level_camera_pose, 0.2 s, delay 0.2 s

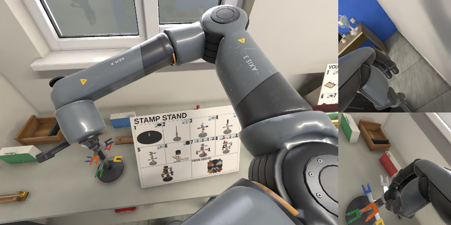R -253 414 256, 0 100 0, -61 0 79, 19, tips 17 29 123, 25 66 125, 6 63 125, -13 42 57. L -549 363 -16, 0 100 0, -8 0 100, 42, tips 16 -18 123, 26 -76 124, 6 -76 124, -13 -40 67. Base. Camera 624, 0 72 70, 100 0 0
R437604314500600500439500579019t500500500i500500500m500500500r500500500 L363591246500600500492500600042t500500500i500500500m500500500r500500500 B500500500

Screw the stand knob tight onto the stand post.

R437602314500600500473500596005t504531488i499484495m500484492r500499500 Li500499500
